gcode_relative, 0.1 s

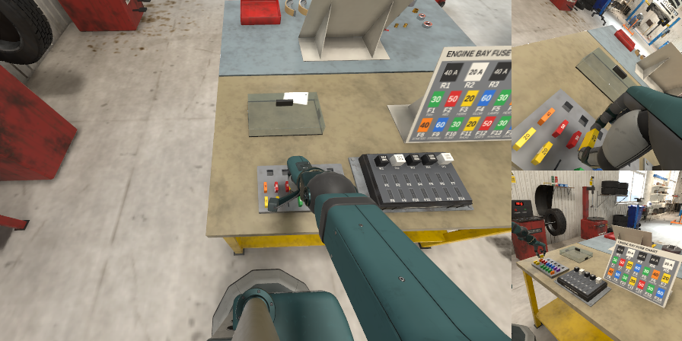R 48 462 106, 0 0 -100, 1 100 0, 13, tips 15 27 124, 15 66 125, 6 43 67. Base. Head 88 62. Camera -58 237 613, 2 47 -88, 100 -4 0

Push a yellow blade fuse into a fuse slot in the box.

G91 G1 X-0.3 Y9.5 Z1.0 A0.0 B0.0 C0.0 S0.0
M100 (middle) 0.0 0.0 -1.6
